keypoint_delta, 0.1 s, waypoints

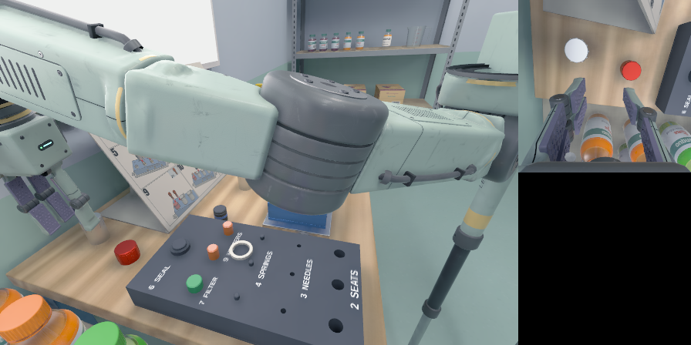R -292 216 285, 4 100 9, 98 -3 -18, 47. Base. Camera 277, -3 48 88, 100 6 0

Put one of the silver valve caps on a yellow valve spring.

R472516561496500495496502497 B500500500
